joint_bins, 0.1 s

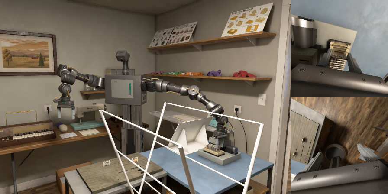R joints 113 27 -118 88 -73 21 150, 580 -255 1146, 0 0 -100, 0 -100 0, 110. L joints 61 82 -116 42 -42 38 -62, 227 839 918, 6 -5 -100, 78 -62 7, 49. Torso joints 874. Base. Camera 1836 760 1502, -94 -30 -14, -30 95 0

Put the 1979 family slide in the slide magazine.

128 128 128 128 128 128 128 255 127 127 128 127 129 128 129 105 128 128 128 128
